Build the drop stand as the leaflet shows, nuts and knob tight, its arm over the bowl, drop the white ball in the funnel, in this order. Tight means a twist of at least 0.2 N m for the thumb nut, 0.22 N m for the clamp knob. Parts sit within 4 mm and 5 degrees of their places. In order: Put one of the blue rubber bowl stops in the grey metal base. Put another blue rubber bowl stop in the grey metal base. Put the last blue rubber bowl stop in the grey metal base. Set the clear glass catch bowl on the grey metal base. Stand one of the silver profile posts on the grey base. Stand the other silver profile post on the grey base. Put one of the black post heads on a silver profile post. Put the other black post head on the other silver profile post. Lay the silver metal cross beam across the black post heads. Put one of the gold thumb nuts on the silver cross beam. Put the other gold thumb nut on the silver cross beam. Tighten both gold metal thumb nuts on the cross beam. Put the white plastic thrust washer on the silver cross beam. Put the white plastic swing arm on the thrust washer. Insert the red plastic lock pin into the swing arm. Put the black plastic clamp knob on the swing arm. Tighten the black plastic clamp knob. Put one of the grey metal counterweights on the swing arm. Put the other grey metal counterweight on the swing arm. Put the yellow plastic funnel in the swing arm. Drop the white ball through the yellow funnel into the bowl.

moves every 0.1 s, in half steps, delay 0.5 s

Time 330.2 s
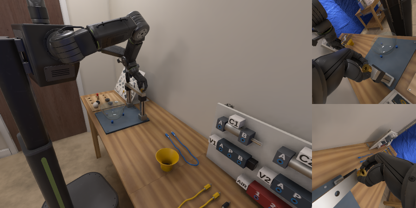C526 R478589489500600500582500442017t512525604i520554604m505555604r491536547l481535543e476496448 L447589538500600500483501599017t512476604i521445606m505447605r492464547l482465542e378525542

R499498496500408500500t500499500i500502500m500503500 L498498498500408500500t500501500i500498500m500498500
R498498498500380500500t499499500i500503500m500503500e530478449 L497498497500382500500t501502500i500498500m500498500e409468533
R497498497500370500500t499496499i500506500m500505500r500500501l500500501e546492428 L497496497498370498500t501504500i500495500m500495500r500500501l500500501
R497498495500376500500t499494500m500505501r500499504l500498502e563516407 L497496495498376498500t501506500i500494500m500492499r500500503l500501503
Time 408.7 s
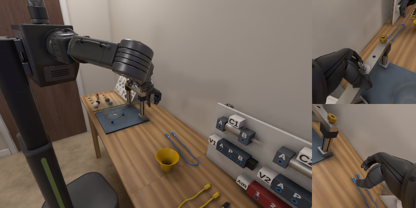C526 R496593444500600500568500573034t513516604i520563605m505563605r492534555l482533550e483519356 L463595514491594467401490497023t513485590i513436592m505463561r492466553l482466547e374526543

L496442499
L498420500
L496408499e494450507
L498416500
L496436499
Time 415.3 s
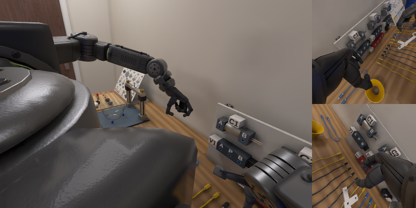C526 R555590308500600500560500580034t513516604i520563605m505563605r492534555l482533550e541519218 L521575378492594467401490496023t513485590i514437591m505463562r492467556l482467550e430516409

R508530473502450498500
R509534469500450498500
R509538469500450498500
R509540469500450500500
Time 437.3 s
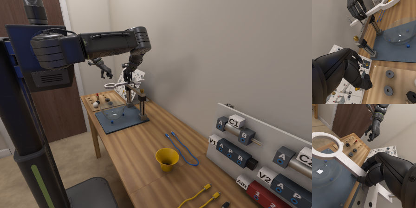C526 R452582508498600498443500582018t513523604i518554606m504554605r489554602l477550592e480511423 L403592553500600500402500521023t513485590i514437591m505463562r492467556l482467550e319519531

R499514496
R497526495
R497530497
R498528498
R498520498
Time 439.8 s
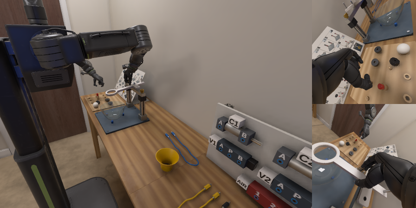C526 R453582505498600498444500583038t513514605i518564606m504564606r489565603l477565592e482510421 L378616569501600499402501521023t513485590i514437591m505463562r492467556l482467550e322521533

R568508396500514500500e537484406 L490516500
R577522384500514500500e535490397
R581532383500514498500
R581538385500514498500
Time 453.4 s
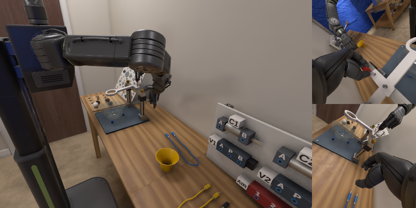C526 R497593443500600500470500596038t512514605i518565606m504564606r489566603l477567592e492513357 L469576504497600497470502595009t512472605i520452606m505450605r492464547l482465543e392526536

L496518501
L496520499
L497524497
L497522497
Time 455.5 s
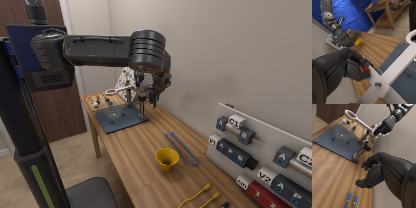C526 R496593443500600500470500596038t512514605i518565606m504564606r489566603l477567592e492513357 L468586504496600496470503595014t513475605i520449606m505447605r492464547l482465543e393531534

L496494499
L496486501l501500501
L489468504500498500500r500500502
L480448508500494500500
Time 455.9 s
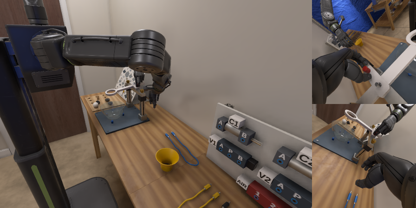C526 R496593443500600500470500596038t512514605i518565606m504564606r489566603l477567592e492513357 L468586504496600496470503595026t513480605i520442606m505442605r492466551l482467547e393531534

L459436518500486500500l500501501e449464526
L437436527500478498500
L416464539500472498500
L400502544500470500500
L391540548500468500500
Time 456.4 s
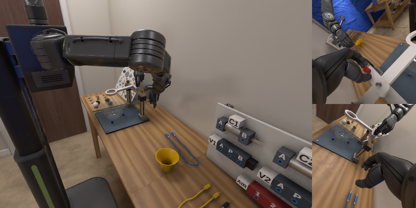C526 R497593443500600500470500596038t512514605i518565606m504564606r489566603l477567592e492513357 L468584504497600496470503595027t513480605i520441606m505442605r492466554l482467549e392530535

L387564549502468500500
L385576550502468500500
L385582550502468500500e382504495
L384582552502468500500
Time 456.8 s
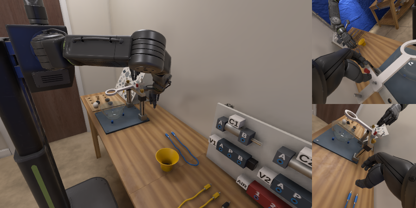C526 R497593443500600500470500596038t512514605i518565606m504564606r489566603l477567592e492513357 L460574508498600497460502592027t513480605i520441606m505442605r492466555l482468550e381525540

L386582555502468500500
L385580557502468500500
L387580557502468500500
L385578557502468500500
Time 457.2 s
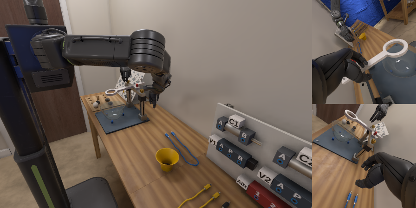C526 R496593443500600500470500596038t512514605i518565606m504564606r489566603l477567592e492513357 L443583516499600497444502583027t513480605i520441606m505442605r492466555l482468550e360526543

L386580555502468500500
L384580552502468500500
L384580552504468501500
L386578553504468501500
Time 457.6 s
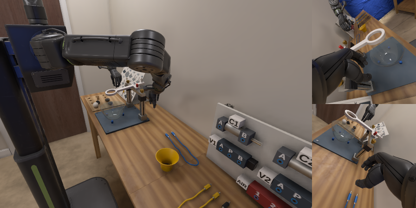C526 R496593443500600500470500596038t512514605i518565606m504564606r489566603l477567592e492513357 L424596525500600498430501572027t513480605i520441606m505442605r492466555l482468550e341526540

L386580553504468501500
L397578549504470501500
L408574545504474501500
L431562534504482501500
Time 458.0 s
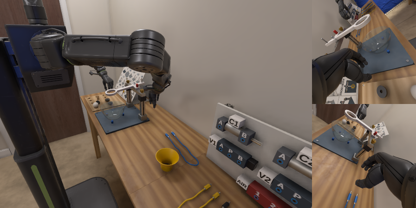C526 R496593443500600500470500596038t512514605i518565606m504564606r489566603l477567592e492514357 L406610534500600498418501558027t513480605i520441606m505442605r492466555l482468550e329524536

L455546521502488500500
L476528509
L490514500
hold
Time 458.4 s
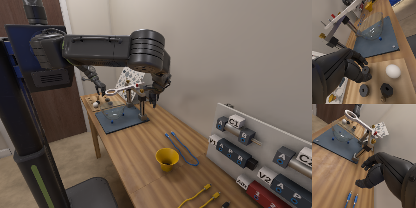C526 R496593443500600500470500596038t512514605i518565606m504564606r489566603l477567592e492514357 L388623543500600499409501542027t513480605i520441606m505442605r492466555l482468550e324524534

hold
hold
hold
hold
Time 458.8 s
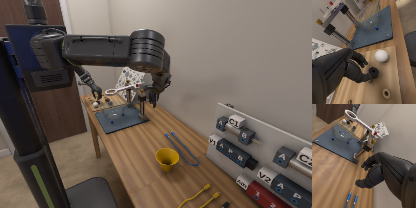C526 R496593443500600500470500596038t512514605i518565606m504564606r489566603l477567592e492514357 L379631548500600500406500534027t513480605i520441606m505442605r492466555l482468550e325526534

hold
L501498496
hold
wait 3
Lt500505500i500494500m500494500
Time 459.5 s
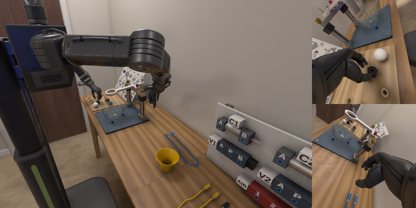C526 R496593443500600500470500596038t512514605i518565606m504564606r489566603l477567592e492514357 L378632548500600500406500534027t513480605i520441606m505442605r492466555l482468550e325527534

Lt500511500i500489500m500489500
Lt500510500m500490500
hold
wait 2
R498500498 L500504498
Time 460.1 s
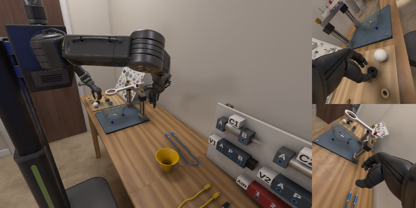C526 R496593443500600500470500596038t512514605i518565606m504564606r489566603l477567592e492514357 L379632548500600500406500534029t513481605i520440606m505440605r492466555l482468550e325527534

L500514498502498498500
L500528498
L500538498
L500538498
L500530498
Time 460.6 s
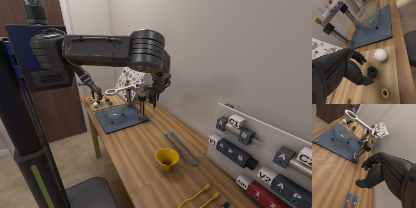C526 R496593443500600500470500596038t512514605i518565606m504564606r489566603l477567592e492514357 L379632548500600500406500534048t512491605i520431606m505431605r492466555l482468550e325527534

hold
hold
hold
L498500498
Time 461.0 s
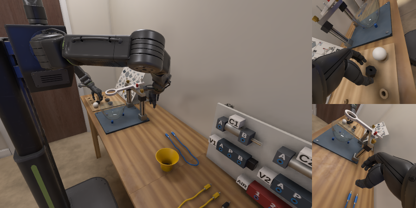C526 R496593443500600500470500596038t512514605i518565606m504564606r489566603l477567592e492514357 L379636548501600501406500533048t512491605i520431606m505431605r492466555l482468550e326530534

hold
hold
hold
Lt500495500i500503500m500504500
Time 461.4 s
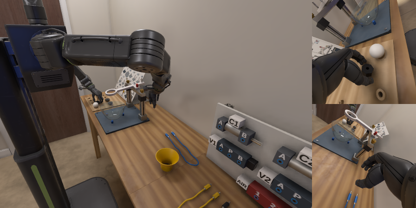C526 R496593443500600500470500596038t512514605i518565606m504564606r489566603l477567592e492514357 L379640548501600501406500533048t512491605i520431606m505430605r492466555l482468550e327534533

Lt500489500i500508500m500510500
Lt500488500i500511500m500512500
Lt500496499i500502499m500502499
Lt501493498i500503499m500503499r500500499l500499499
Lt501488497i500504498m500504498r500500497l501500498
Li500506499m500506499l501500498
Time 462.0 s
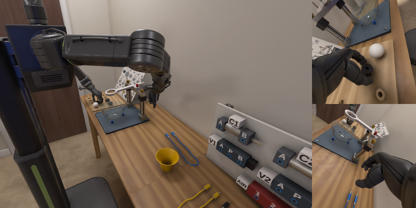C526 R496593443500600500470500596038t512514605i518565606m504564606r489566603l477567592e492514357 L379640548501600501406500533047t512490605i520431606m505431605r492466555l482468550e327534533

Ll501500498
Lr500500498l501500498
Lr500500498l500500498
Lr500500498l500500498
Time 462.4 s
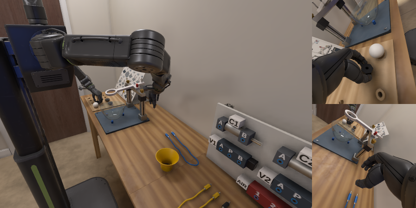C526 R496593443500600500470500596038t512514605i518565606m504564606r489566603l477567592e492514357 L379640548501600501406500533032t513482604i520438605m505438605r492466555l482467550e327534533

L498496498
L498494498i499505499r500500498l500500498
L498488498
L501482496
L500476498t501489498r500499498l500499499
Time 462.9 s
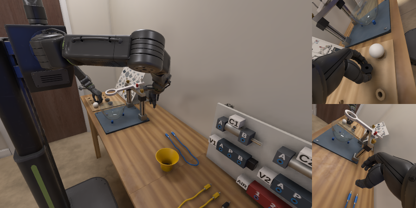C526 R496593443500600500470500596038t512514605i518565606m504564606r489566603l477567592e492514357 L379640548501600501406500533029t513481604i520439605m506439605r492466551l483467546e327534533

L498476500
L498482500
hold
Lm499506498r499499499l500499499
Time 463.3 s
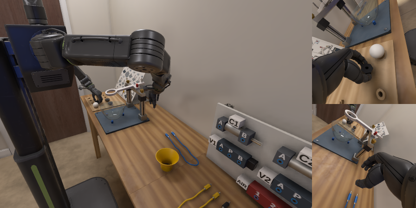C526 R496593443500600500470500596038t512514605i518565606m504564606r489566603l477567592e492514357 L379640548501600501406500533029t513481604i520439605m506439605r492466549l482467545e326533533

hold
hold
L513484497498496502500
L530466494493490503500
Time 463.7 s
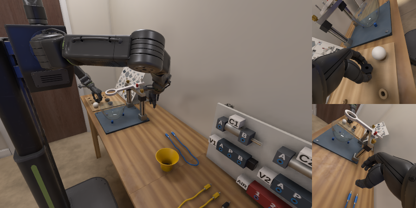C526 R496593443500600500470500596038t512514605i518565606m504564606r489566603l477567592e492514357 L379636548501600501406500533029t513481604i520439605m506439605r492465548l482466544e325531533

L557438494489480504500
L579416495483472504500
L594400492481466504500
L599394489479464504500
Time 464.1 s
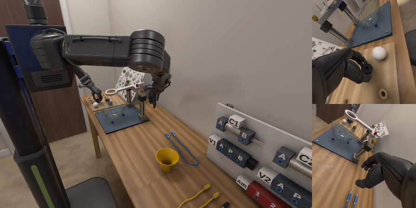C526 R496593443500600500470500596038t512514605i518565606m504564606r489566603l477567592e492514357 L379636548501600501406500533029t513481604i520439605m505440605r491465547l482465543e325530533

L600394483477464501500
L599394477475464501500
L599392470476462499500
L596390464476462499500
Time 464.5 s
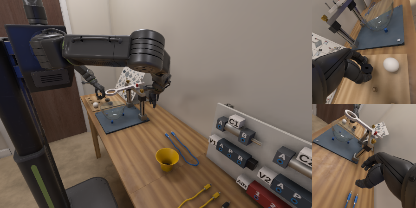C526 R496593443500600500470500596038t512514605i518565606m504564606r489566603l477567592e492514357 L386628547499600496403500525029t513481604i520439605m505440605r491465547l482465543e325527534

L596388462476462497500t500489498r500499500
L597390460476462497500
L595390459477462495500
L589392458477462493500
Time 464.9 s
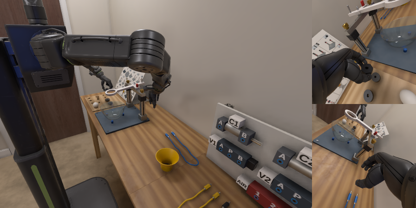C526 R496593443500600500470500596038t512514605i518565606m504564606r489566603l477567592e492514357 L405609544499598482400500503029t513481604i520439605m505440605r491465547l482465543e325523534

L584392455477462491500
L581394450477464491500
L579394446478464489500
L580396444478464489500
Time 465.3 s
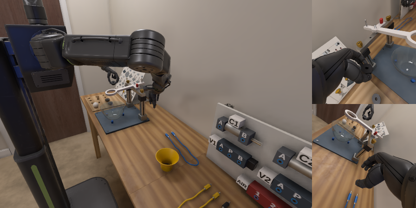C526 R496593443500600500470500596038t512514605i518565606m504564606r489566603l477567592e492514357 L421591538505595470402500482029t512481604i520439605m505440605r491464547l482465543e327522535

L578410443478462487500
L578436443480462487500
L577490447481462486500
L573540455481464486500
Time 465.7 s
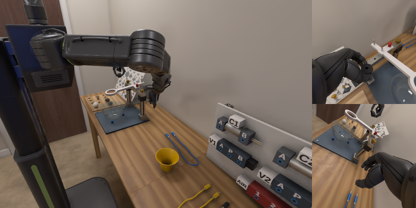C526 R496593443500600500470500596038t512514605i518565606m504564606r489566603l477567592e492514357 L435574530516590460408500462029t512481604i520439605m505440605r491464547l482465543e331523537

L567582464483466484500
L558596470485470486500
L540584478490478490500
L522560484
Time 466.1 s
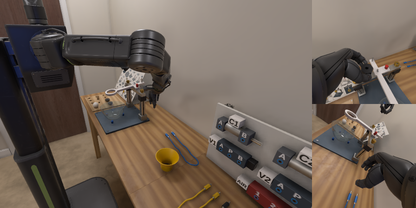C526 R496593443500600500470500596038t512514605i518565606m504564606r489566603l477567592e492513357 L449560521531584455418500443029t512481604i520439605m505440605r491464547l482465543e339526540

L506532491
L501514496
hold
L498502500
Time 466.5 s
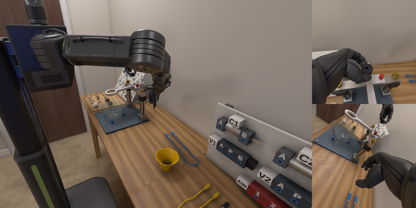C526 R496593443500600500470500596038t512514605i518565606m504564606r489566603l477567592e492513357 L460572516545577454429500429029t512481604i520439605m505440605r491464547l482465543e350537540

hold
hold
hold
hold
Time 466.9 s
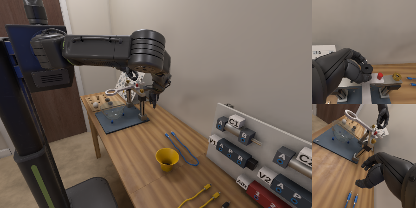C526 R496593443500600500470500596038t512514605i518565606m504564606r489566603l477567592e492513357 L462577514548575455432500427029t512481604i520439605m505440605r491464547l482465543e352543538

L496498499
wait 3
L498502500502500498500
L496504499503500497500
L496508499506500493500
L494508501506500493500
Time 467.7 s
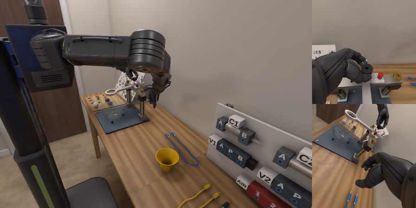C526 R496593443500600500470500596038t512514605i518565606m504564606r489566603l477567592e492513357 L462578514548575455432500427029t512481604i520439605m505440605r491464547l482465543e352543538

L494512499
L496512499503500497500
L498514500
L498512500
L498514500
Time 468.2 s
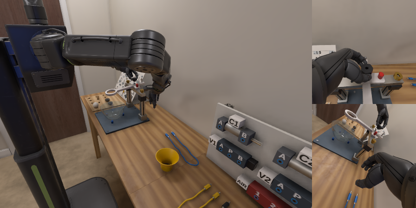C526 R496593443500600500470500596038t512514605i518565606m504564606r489566603l477567592e492513357 L462578515549575456432502427029t512481604i520439605m505440605r491464547l482465543e352543538

L498516500t499489497m501505498
L498514500
L498512500
hold
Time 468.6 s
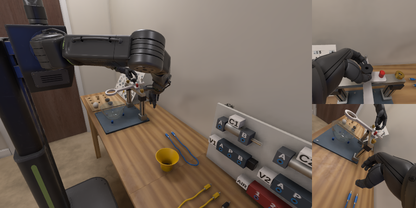C526 R496593443500600500470500596038t512514605i518565606m504564606r489566603l477567592e492514357 L462580515551575458432505427029t512481604i520439605m505440605r491464547l482465543e351545537

hold
hold
Lt500494499i500502500m500503499
Lt499500500i499500500m500501500
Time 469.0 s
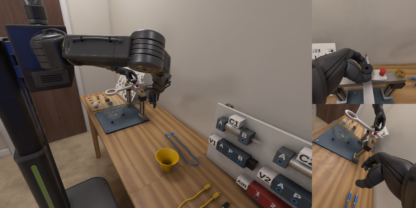C526 R496593443500600500470500596038t512514605i518565606m504564606r489566603l477567592e492514357 L462583515551575458432505427029t512481604i520439605m506440605r491464547l482465543e350546537

Lt500501500i500499500m500499500
Lt500501500i500498500m500498500
Lt500502500i500497500m500497500
Lt499502500i500497500m500497500
Lt500507500i500495500m500495500r500501503l500500502
Lt500506500m499495500l500501502
Lr500502506l500502505
Lt500501500r500500503l500501503
